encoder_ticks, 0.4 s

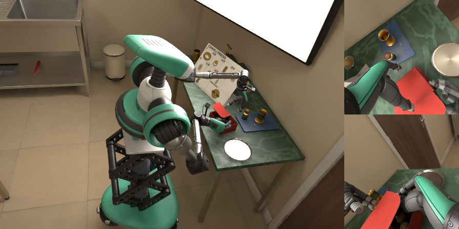R joints 40 10 -78 94 -40 -92 167, 519 50 860, 87 37 -32, 39 -92 -1, 0, tips 14 38 124, 24 51 126, 7 51 125, -10 43 56, -22 42 51. L joints 70 20 -48 65 54 -100 35, 577 124 902, -55 -10 -83, -83 -2 55, 96, tips 15 12 123, 24 -104 125, 7 -106 126, -10 -40 66, -21 -39 59. Torso joints 245. Base. Camera -182 -894 1920, 24 69 -68, 96 -25 10
2507,2164,1165,3121,1589,997,3951,0,14,38,124,24,51,126,7,51,125,-10,43,56,-22,42,51,2847,2273,1503,2784,2663,913,2444,96,15,12,123,24,-104,125,7,-106,126,-10,-40,66,-21,-39,59,245,0,0,2048

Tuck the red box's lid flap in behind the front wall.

2507,2163,1165,3121,1590,997,3951,0,14,46,121,22,45,123,6,49,124,-10,43,56,-21,42,51,2906,2194,1457,2632,2655,887,2340,96,15,12,123,24,-106,125,7,-106,125,-10,-40,66,-21,-39,59,245,0,0,2048
